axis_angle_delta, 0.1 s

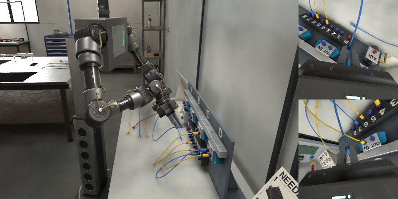R 519 -312 227, 60 -28 -75, 42 91 0, 12. L 460 -12 192, 59 -19 -79, -23 89 -39, 12. Base. Camera 580 -1268 731, -19 91 -37, 98 21 0

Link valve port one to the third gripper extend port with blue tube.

right position: 0.1 0.1 0.0; rotation: -0.21 0.44 0.87 2.3; gripper: 0.0
left position: 0.4 -0.5 -0.6; rotation: -1.00 0.02 0.00 0.5; gripper: 0.0
base: 0.0 0.0 0.0
